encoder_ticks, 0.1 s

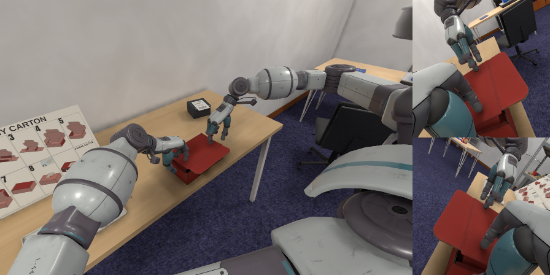R joints 107 45 -87 104 112 -51 -40, 658 -13 923, -7 16 -98, 4 99 15, 31, tips 22 23 153, 22 94 155, 9 55 93. L joints 95 66 -73 110 113 -54 -43, 634 208 921, -4 -17 -98, -25 96 -16, 30, tips 21 -23 153, 22 -92 155, 9 -54 93. Torso joints 421. Base. Camera 144 453 1480, 62 -48 -62, -62 -78 -1
3265,2555,1059,3226,3323,1471,1597,31,22,23,153,22,94,155,9,55,93,3126,2799,1213,3298,3330,1436,1558,30,21,-23,153,22,-92,155,9,-54,93,421,0,0,2048

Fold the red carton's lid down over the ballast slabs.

3300,2552,1034,3259,3287,1450,1659,32,22,23,154,22,94,155,9,55,93,3145,2777,1197,3292,3297,1384,1573,29,21,-23,153,21,-91,154,8,-54,93,422,0,0,2048
